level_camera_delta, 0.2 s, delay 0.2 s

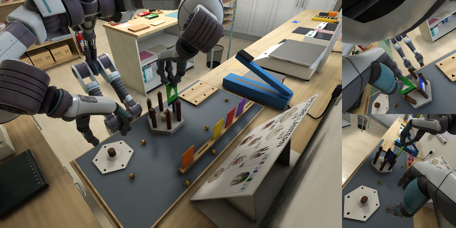R -214 396 376, 0 100 0, 82 0 57, 62, tips 21 17 153, 30 99 155, 5 99 155. L -20 363 596, -8 99 7, 72 11 -69, 0, tips 22 -47 153, 30 -65 154, 6 -65 154. Base. Camera 610, -4 66 75, 100 7 0

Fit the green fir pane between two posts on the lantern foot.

R500500500500500500501t500500500i500499500 L499507500500500500500t502481493i499512495m501508496 B500500500
